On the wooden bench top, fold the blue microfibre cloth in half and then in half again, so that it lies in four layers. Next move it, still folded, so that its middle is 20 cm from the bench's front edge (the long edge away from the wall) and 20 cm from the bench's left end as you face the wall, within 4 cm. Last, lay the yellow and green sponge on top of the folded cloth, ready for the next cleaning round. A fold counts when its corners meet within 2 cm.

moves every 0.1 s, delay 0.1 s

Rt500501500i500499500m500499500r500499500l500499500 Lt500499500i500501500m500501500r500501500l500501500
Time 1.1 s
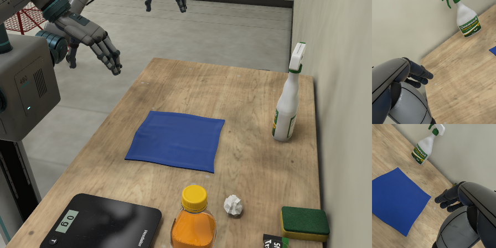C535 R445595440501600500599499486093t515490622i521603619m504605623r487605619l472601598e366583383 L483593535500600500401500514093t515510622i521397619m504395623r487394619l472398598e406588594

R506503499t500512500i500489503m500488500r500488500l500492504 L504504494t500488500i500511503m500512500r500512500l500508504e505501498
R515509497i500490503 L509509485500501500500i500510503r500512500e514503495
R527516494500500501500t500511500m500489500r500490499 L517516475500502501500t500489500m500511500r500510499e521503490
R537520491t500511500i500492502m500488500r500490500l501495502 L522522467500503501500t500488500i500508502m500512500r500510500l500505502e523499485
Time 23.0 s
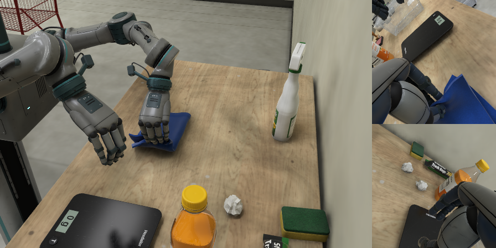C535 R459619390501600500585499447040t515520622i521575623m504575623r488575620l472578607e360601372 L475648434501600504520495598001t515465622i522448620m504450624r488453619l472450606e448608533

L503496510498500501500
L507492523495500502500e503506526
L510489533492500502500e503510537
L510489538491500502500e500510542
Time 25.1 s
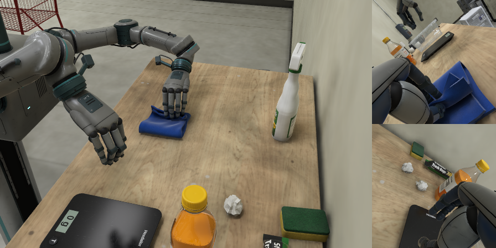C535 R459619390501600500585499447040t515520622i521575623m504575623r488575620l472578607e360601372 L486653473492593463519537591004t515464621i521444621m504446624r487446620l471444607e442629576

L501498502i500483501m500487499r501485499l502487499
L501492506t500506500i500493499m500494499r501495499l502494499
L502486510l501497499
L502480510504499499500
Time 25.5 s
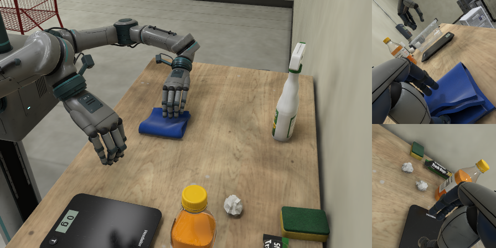C535 R459619390501600500585499447040t515520622i521575623m504575623r488575620l472578607e360601372 L486651474492593463519537591045t515483622i521421624m504423623r487422620l472422607e442628576

L501478507509498498500l500499500
L499482500514498497500
L497488494516497497500e506480485
L495496492516497497500
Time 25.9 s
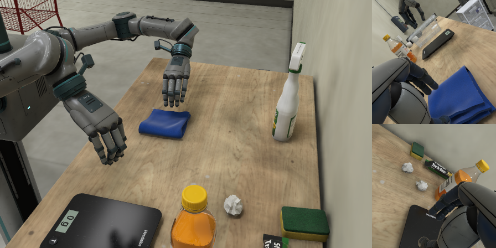C535 R459619390501600499585499447040t515520622i521575623m504575623r488575620l472578607e360601372 L487643477495597475518526595046t515483622i521422623m504422623r487421620l473420607e442620575

L494501493515497497500
L494503495512497498500
L496503496508498499500
L498502498504499499500
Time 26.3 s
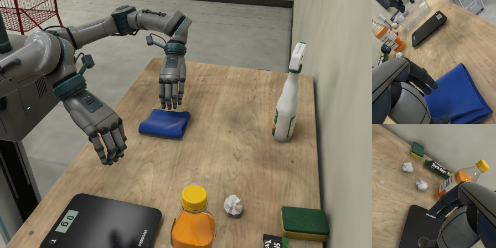C535 R459619390501600500585499447040t515520622i521575623m504575623r488575620l472578607e360601372 L485643475499600496514504599046t515483622i521422623m504422623r487421620l473420607e444614569

hold
hold
L500500500500500500500
Ri500501500
Rt515505501i500507500m500505501r500501500
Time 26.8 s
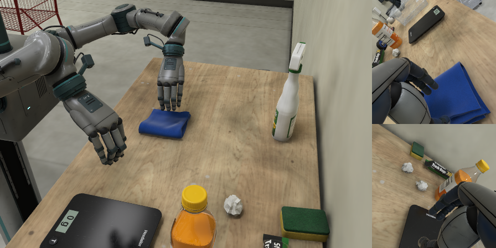C535 R459619390501600500585499447040t515520622i521575623m504575623r488575620l472578607e360601372 L484643475500600500513500599046t515483622i521422623m504422623r487421620l473420607e444612568

Rt540526494i502534493m500525501r499512500l499503499
Rt550547479i504554479m500547495r498531497l496512497
Rt535561463i505548475m500557482r496553483l491529487
Rt500561456i504531476m501543479r496550476l490536477
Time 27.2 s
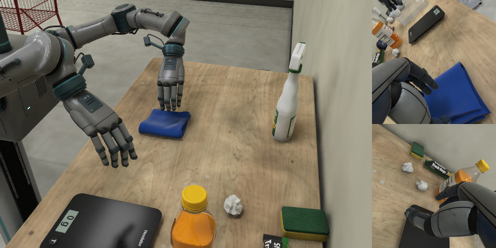C535 R459619390501600500585499447047t564553611i524619611m504612622r486598619l470586605e360601372 L484643474500600500513500599046t515483622i521422623m504422623r487421620l473420607e444612568

Rt486540471l493525481
Rt491517486m500510491r499512489
Rt493505498m500507492r500505494l499505494
R501501500 L500501499
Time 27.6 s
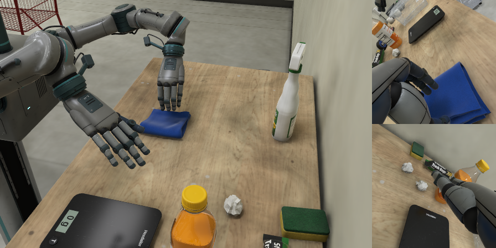C535 R459619390501600500585499447025t560602574i527640593m504646602r483639596l461617584e360601372 L484643474500600500513500599046t515483622i521422623m504422623r487421620l473420607e444612568

R508503500 L499507494
R517506500499499499500m500501499 L498515488
R527510500499498498500 L497522484
R534513500499498497500t501500500 L497525484500500501500
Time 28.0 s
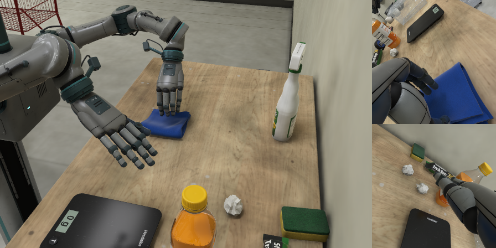C535 R464621390502600499585498448026t556604575i527640593m504649597r483642593l461620581e363600372 L483648471500600500513500599046t515483622i521422623m504422623r487421620l473420607e445613567

R537515501498499496500 L498522490e504510495
R539515501498498496500t499500500 L500518498e502511500
R540515501498498496500t497501500 L502510507
R540514501498498495500 L504504515500501500500
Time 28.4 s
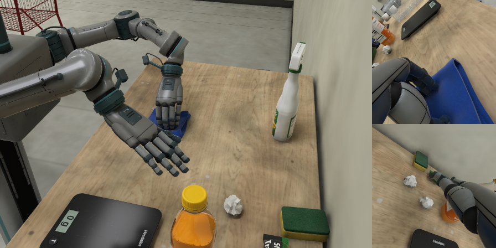C535 R480627390506600496587493451026t557603574i527640593m504650597r483642593l461620581e373598375 L483656468499600500513500599046t515482622i521422623m504422623r487421620l473420607e446617565

R541516501498498495500t499501500 L507504526
R540516501498498496500t501500500 L510504535500501500500m501501500
R540517500498498495500 L512503543t499503501i500501501r500501499
R540517499498498495500t499500500 L513503547501501500500e488507524
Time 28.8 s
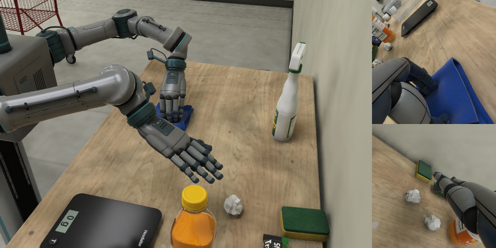C535 R498634389511599494588487454026t555604574i527640593m504650597r483642593l461620581e385598380 L486656479500600499514501599045t515481622i521421623m504421623r487421620l473420607e444618571

R539518497498498496500t500500499e528513511 L513503548501502501500i499502500e489508521
R538519496498499496500t501500500 L513504547501502501500t500501500i499495499r500502500l500501500e488504519
R538521495499499496500t501500500 L514504549t501494499i500497500m500502500e488505518
R538520495499498496500 L513503548t501487497i500502500m500504499l500502500
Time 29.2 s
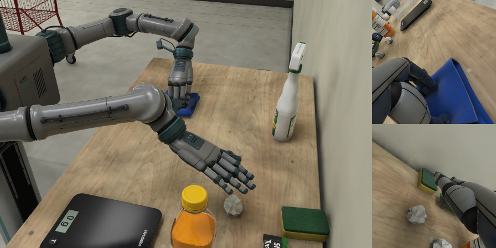C535 R515642388516598491588481456026t556604574i527640593m504650597r483642593l461620581e398603385 L491656499500600499516501599045t515480622i520419623m504421623r487422619l473421607e439620581

R537521494498498496500 L513503548501501501500i500505500r500502500
R537521493498498496500t501500500 L513503548t500496500i500504500m500504500l499502501
R534520493498499496500 L512503545501502500500t500501501m500503500r500503500l499502501
R531518494499499496500t499500500 L511503541t499504502i500501500r500503500l500503501
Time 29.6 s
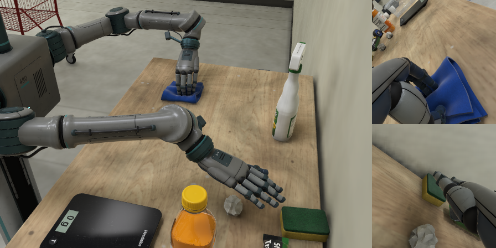C535 R531651385521597490588477459026t557604574i527640593m504650597r483642593l461620581e410611394 L497656519500600499518501598031t516469620i521421623m504424622r487424619l472423607e434621587

R523513496499499497500t497501500 L509503531t499504501
R516510497499499498500t496501500 L506503523t499505501i500500499r500502500l500502500
R509505498499500498500t499500500 L503503513m500502500
Lt500504501r500502500
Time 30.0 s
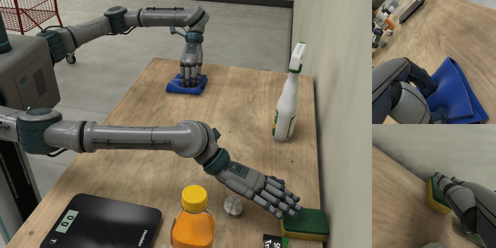C535 R539657383524596489588474461025t554605574i527640593m504650597r483642593l461620581e419619405 L500656530500600499519501598034t515472620i521421623m504425622r487427619l473426608e432621589

hold
L501503502
Lt500503501i500500501
hold
hold
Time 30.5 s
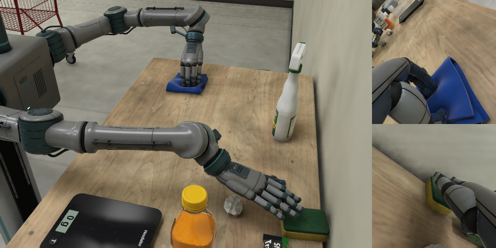C535 R540657383525596489588473461026t555604574i527640593m504650597r483642593l461620581e419620405 L500656531500600499519501598035t515473621i521421623m504425622r487428619l472426607e432621589

hold
R501501501 Li500499500
hold
Lt500503501
R501500500
R502503499
R505510498
